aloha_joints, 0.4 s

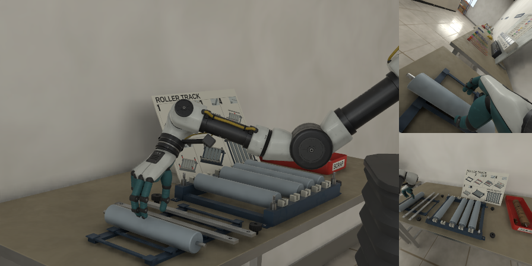R joints 43 0 64 33 -84 -56, 614 -134 79, 2 4 -100, 52 85 4, 58, tips 15 10 124, 23 83 125, 6 83 125, -10 40 66, -21 39 60. Torso joints 428. Base. Camera 378 1199 532, 10 -98 -19, -99 -11 5
[0.749, 0.004, 1.109, 0.579, -1.469, -0.973, 0.60, 0.015, 0.010, 0.124, 0.023, 0.083, 0.125, 0.006, 0.083, 0.125, -0.010, 0.040, 0.066, -0.021, 0.039, 0.060, 0.428, 0.000, 0.000, 0.000]

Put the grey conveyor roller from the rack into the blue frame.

[0.747, 0.004, 1.090, 0.580, -1.451, -0.985, 0.61, 0.015, 0.010, 0.124, 0.024, 0.084, 0.125, 0.006, 0.084, 0.125, -0.010, 0.040, 0.066, -0.021, 0.039, 0.060, 0.428, 0.000, 0.000, 0.000]
